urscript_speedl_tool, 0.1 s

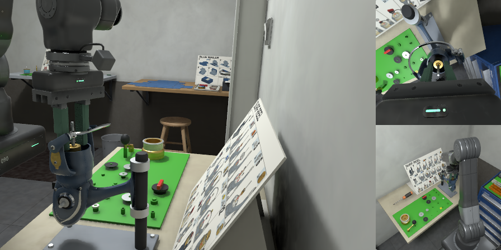R -195 172 530, 0 100 0, -51 0 -86, 28. Base. Camera 373, 1 25 97, 100 -5 0

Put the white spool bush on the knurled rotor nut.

speedl(in_tool([-0.010, -0.003, -0.196, 0.00, 0.00, 0.00]), a=5)
rq_move(190)
set_base([0.000, 0.000, 0.00])
